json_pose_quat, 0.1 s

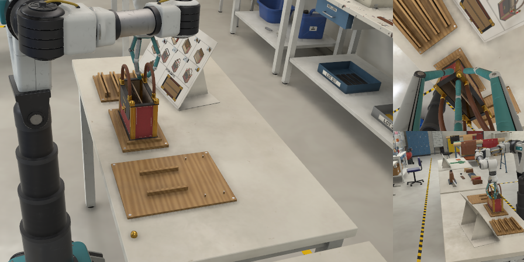R 419 219 159, -3 -6 -100, 34 -94 5, 29, tips 0 -20 200, 18 10 200, -18 10 199. Base. Camera -138 -1256 909, 41 75 -53, 90 -43 8
{"arm": {"position": [0.419, 0.219, 0.159], "rotation": [0.028, 0.985, 0.171, -0.019], "gripper": 0.029, "thumb": [0.000, -0.020, 0.200], "index": [0.018, 0.010, 0.200], "middle": [-0.018, 0.010, 0.199]}, "base": [0.000, 0.000, 0.000]}

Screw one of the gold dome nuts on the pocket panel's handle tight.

{"arm": {"position": [0.419, 0.219, 0.158], "rotation": [0.028, 0.985, 0.170, -0.018], "gripper": 0.026, "thumb": [0.000, -0.017, 0.199], "index": [0.015, 0.008, 0.199], "middle": [-0.015, 0.009, 0.199]}}
